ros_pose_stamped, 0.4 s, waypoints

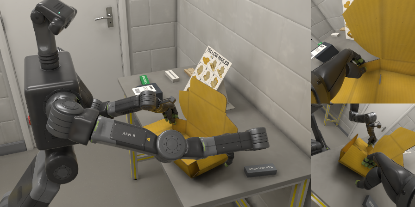R 555 -222 910, -7 21 -98, -27 94 22, 58, tips 15 10 124, 21 83 125, 4 83 126, -12 85 122, -27 86 109. L 501 142 852, 31 -16 -94, -62 -78 -7, 0, tips 15 -45 122, 21 -56 124, 4 -60 123, -13 -55 122, -28 -57 110. Base. Camera 20 -1186 1802, 24 82 -51, 95 -30 -3
right_pose: {position: {x: 0.5550, y: -0.2223, z: 0.9096}, orientation: {x: 0.138, y: -0.984, z: -0.110, w: 0.018}}
right_gripper: {position: 0.0576}
right_thumb: {thumb_x: 0.0153, thumb_y: 0.0103, thumb_z: 0.1239}
right_index: {index_x: 0.0208, index_y: 0.0829, index_z: 0.1252}
right_middle: {middle_x: 0.0043, middle_y: 0.0827, middle_z: 0.1257}
right_ring: {ring_x: -0.0122, ring_y: 0.0846, ring_z: 0.1219}
right_little: {little_x: -0.0274, little_y: 0.0862, little_z: 0.1089}
left_pose: {position: {x: 0.5011, y: 0.1424, z: 0.8518}, orientation: {x: 0.927, y: -0.328, z: 0.177, w: 0.025}}
left_gripper: {position: 0.0000}
left_thumb: {thumb_x: 0.0149, thumb_y: -0.0455, thumb_z: 0.1223}
left_index: {index_x: 0.0208, index_y: -0.0563, index_z: 0.1242}
left_middle: {middle_x: 0.0040, middle_y: -0.0595, middle_z: 0.1234}
left_ring: {ring_x: -0.0125, ring_y: -0.0552, ring_z: 0.1218}
left_little: {little_x: -0.0277, little_y: -0.0573, little_z: 0.1096}
base: {forward: 0.0000, left: 0.0000, turn_left: 0.000}

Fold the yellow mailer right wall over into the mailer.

right_pose: {position: {x: 0.5453, y: -0.1907, z: 0.9090}, orientation: {x: 0.139, y: -0.981, z: -0.134, w: 0.020}}
right_gripper: {position: 0.0579}
right_thumb: {thumb_x: 0.0153, thumb_y: 0.0107, thumb_z: 0.1243}
right_index: {index_x: 0.0208, index_y: 0.0832, index_z: 0.1252}
right_middle: {middle_x: 0.0044, middle_y: 0.0829, middle_z: 0.1258}
right_little: {little_x: -0.0275, little_y: 0.0862, little_z: 0.1090}
left_pose: {position: {x: 0.5014, y: 0.1426, z: 0.8509}, orientation: {x: 0.928, y: -0.328, z: 0.176, w: 0.024}}
left_thumb: {thumb_x: 0.0219, thumb_y: -0.0706, thumb_z: 0.1086}
left_index: {index_x: 0.0198, index_y: -0.0366, index_z: 0.1144}
left_middle: {middle_x: 0.0043, middle_y: -0.0504, middle_z: 0.1193}
left_ring: {ring_x: -0.0125, ring_y: -0.0551, ring_z: 0.1218}
left_little: {little_x: -0.0276, little_y: -0.0573, little_z: 0.1096}
base: {forward: -0.0001, left: 0.0000, turn_left: 0.000}
